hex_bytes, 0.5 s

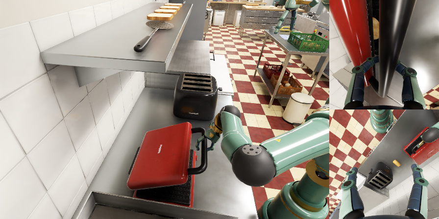R 398 137 676, 0 100 0, -82 0 -58, 83, tips 0 -50 96, 0 49 97. L 143 529 506, -47 88 -8, 88 45 -15, 9, tips 0 10 97, 0 -10 97. Camera 1609, 1 57 82, 100 -1 0

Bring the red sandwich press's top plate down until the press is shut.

80080080080080080000080080080080080080086CADAA8264B869834ED88007FB7F4800800800
